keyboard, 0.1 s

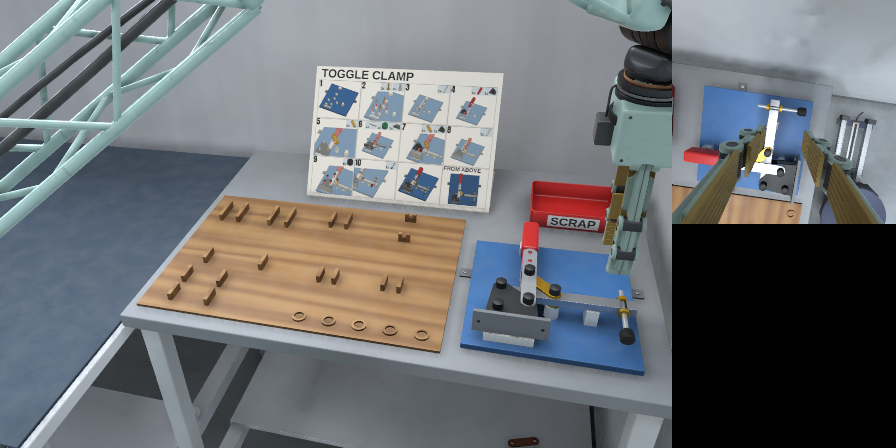R 387 558 743, 2 100 1, -27 1 -96, 60. Base. Camera 744, -3 55 83, 100 6 0

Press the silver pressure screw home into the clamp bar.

> a3 r5 s1
